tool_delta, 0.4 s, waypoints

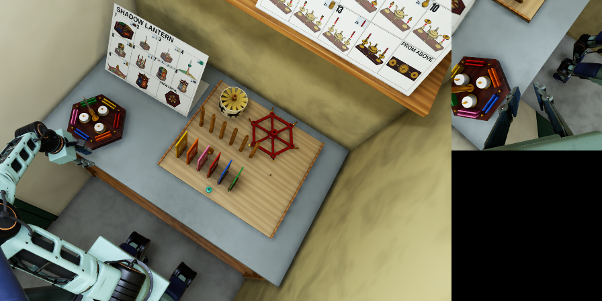R -367 1212 388, 27 96 9, 31 0 -95, 36. Base. Camera 1321, 11 93 34, 99 -12 0

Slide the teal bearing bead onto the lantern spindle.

R606580543502497490500 B500500500
